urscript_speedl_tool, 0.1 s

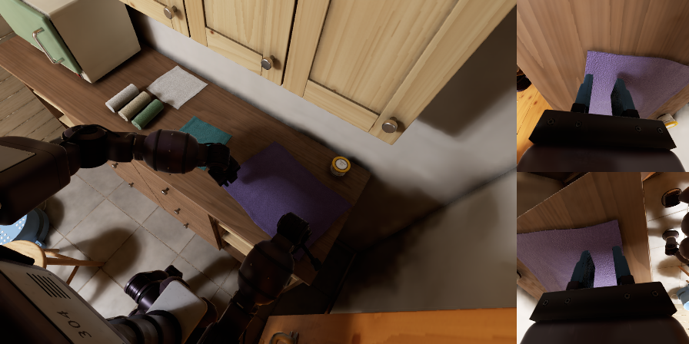R 172 869 212, 23 97 1, -70 17 -70, 32. L -59 869 442, 14 98 11, 70 -18 69, 32. Camera 1794, 5 88 47, 100 -6 0

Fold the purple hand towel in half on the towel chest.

speedl(in_tool([0.000, 0.000, 0.000, 0.00, 0.00, 0.00]), a=5) # right
rq_move(169) # right
speedl(in_tool([0.000, 0.000, 0.000, 0.00, 0.00, 0.00]), a=5) # left
rq_move(169) # left
